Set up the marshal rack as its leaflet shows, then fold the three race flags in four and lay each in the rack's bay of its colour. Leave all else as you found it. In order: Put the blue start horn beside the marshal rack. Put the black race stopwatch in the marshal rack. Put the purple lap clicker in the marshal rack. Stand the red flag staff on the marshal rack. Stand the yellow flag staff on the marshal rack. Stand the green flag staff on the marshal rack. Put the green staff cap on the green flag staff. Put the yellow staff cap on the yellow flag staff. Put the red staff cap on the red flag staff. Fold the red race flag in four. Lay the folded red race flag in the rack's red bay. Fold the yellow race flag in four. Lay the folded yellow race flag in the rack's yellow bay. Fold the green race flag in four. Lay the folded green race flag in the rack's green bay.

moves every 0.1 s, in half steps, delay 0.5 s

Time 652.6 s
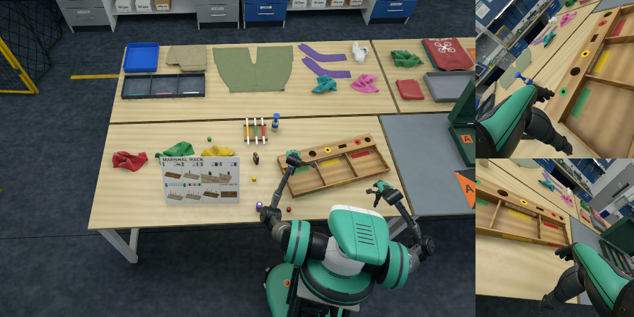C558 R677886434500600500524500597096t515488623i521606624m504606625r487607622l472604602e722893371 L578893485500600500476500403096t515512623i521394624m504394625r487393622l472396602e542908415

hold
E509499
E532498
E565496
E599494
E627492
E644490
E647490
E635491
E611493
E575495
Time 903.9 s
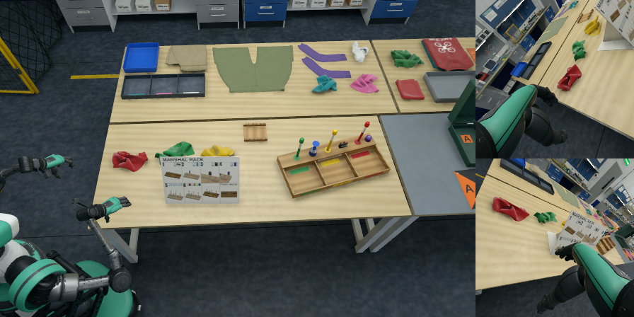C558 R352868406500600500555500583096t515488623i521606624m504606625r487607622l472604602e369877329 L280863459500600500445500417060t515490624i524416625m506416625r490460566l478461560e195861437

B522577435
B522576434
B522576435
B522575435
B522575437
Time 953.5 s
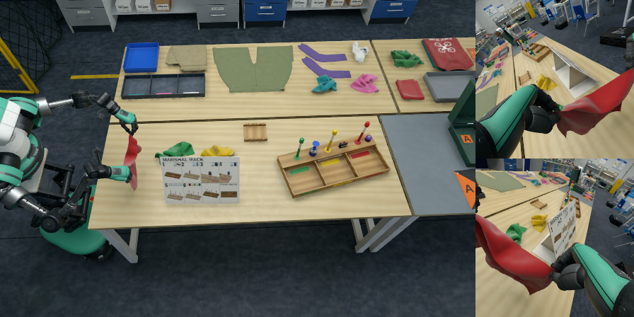C558 R359864453495597525599502514000t514545623i521552626m503546625r488547622l472549610e283868394 L356855511497598481400498507000t514456622i519444626m503448624r488451622l472450609e277852568

hold
hold
L500500500
hold
hold
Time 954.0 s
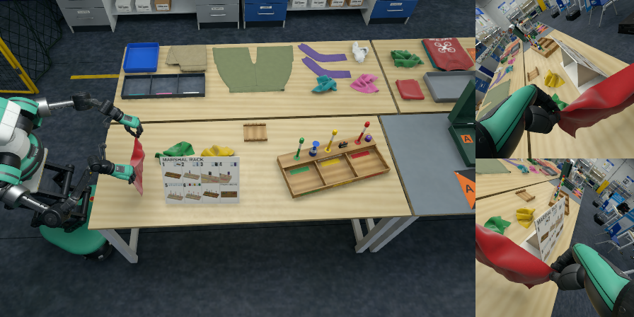C558 R365861448499599510600501506000t514545623i521552626m503546625r488547622l472549610e288861396 L362860510500599490400500497000t514456622i519444626m503448624r488451622l472450609e280851564

R500500498
hold
hold
hold
hold
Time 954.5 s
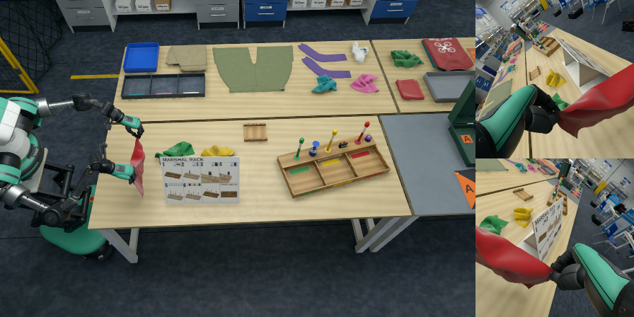C558 R366860448499600509600500505000t514545623i521552626m503546625r488547622l472549610e288860397 L363861510501600491400500495000t514456622i519444626m503448624r488451622l472450609e280851563

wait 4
R500502500498500500500 L500508500
R502508498 L502518502502500500500
R504514498496500500500 L504530502504500500500
R506518497494502499500 L506534503504500500500
R506518499494500499500 L506540503504500500500
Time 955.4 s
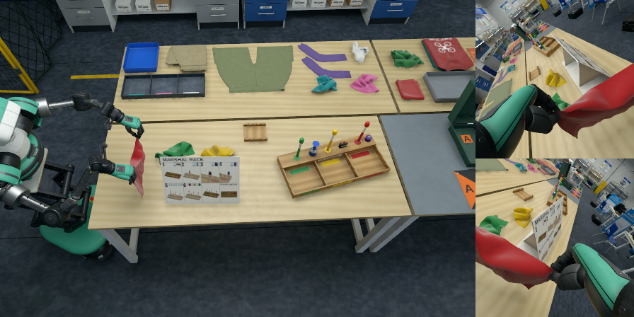C558 R366860448499600509600500505000t514545623i521552626m503546625r488547622l472549610e288860397 L363861510501600491400500495000t514456622i519444626m503448624r488451622l472450609e280851563

R506520499494500499500 L506542503506500501500e496510504
R506522499494500499500 L506544503506500501500
R506522497494500499500 L506544503506500501500
R508520497496500500500 L506548505506500501500
R504520496496500500500 L504546504
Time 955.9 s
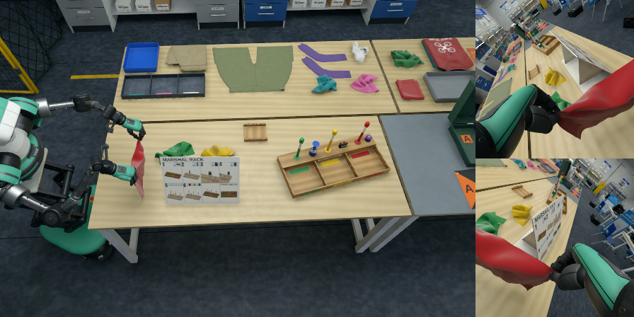C558 R367863447500600506600500505000t514545623i521552626m503546625r488547622l472549610e288861397 L364867511501600494400500495000t514456622i519444626m503448624r488451622l472450609e279853563

R486522497496500500500 L490538501
R468522495 L472528499502500500500
R458520496 L460522498
R456520498 L458522498
R458522500 L458524498
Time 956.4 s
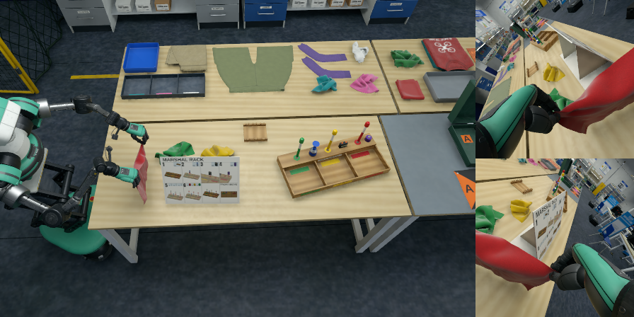C558 R369869446500600501600500505000t514545623i521552626m503546625r488547622l472549610e287862397 L365879512500600499400500495000t514456622i519444626m503448624r488451622l472450609e279857563

R460522498 L458526500
R460522498 L458524498500500500500
R460524498 L460524498e480512522
R460528498 L460524498e482510522
R462528496 L460526498
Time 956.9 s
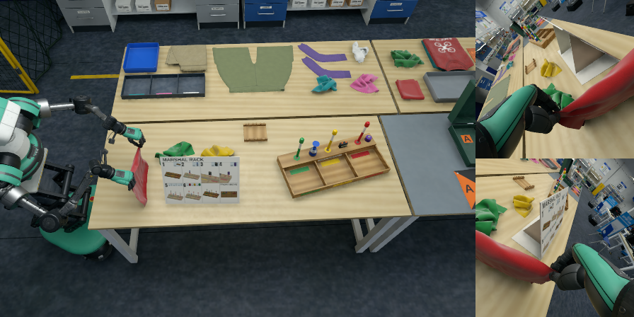C558 R361874446501600500600499505000t514545623i521552626m503546625r488547622l472549610e283867393 L358886511500600500400500495000t514456622i519444626m503448624r488451622l472450609e275862567

R462530498 L460530498
R462528498 L462530498
R460530498 L462530498
R460528498e474506477 L462528498
R464528499 L464528499
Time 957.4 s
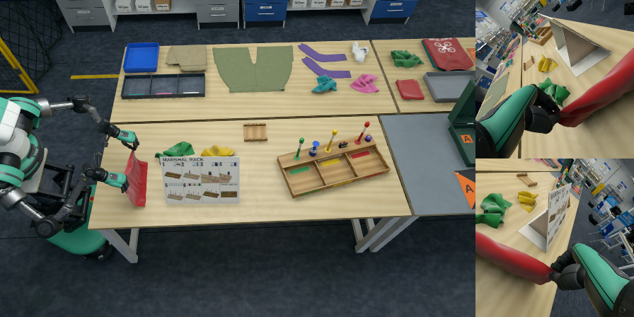C558 R350881445501600500600499505000t514545623i521552626m503546625r488547622l472549610e277872387 L348893511501600500400501495000t514456622i519444626m503448624r488451622l472450609e270866573

R466530497 L464530499
R466532497 L464532499
R466532499 L466532497
R466530499 L466532497
R466532499 L464534499
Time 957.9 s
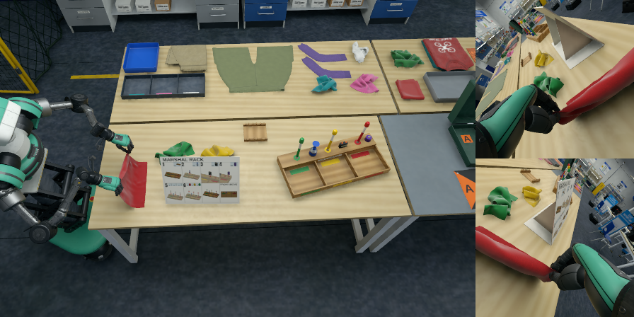C558 R341888445501600500600499505000t514545623i521552626m503546625r488547622l472549610e270876381 L338900511500600500400500495000t514456622i519444626m503448624r488451622l472450609e264870577

R464532499 L464534499
R466532499 L466532499
R470528497 L472528499
R476524498 L476524500
R480520498 L482520500
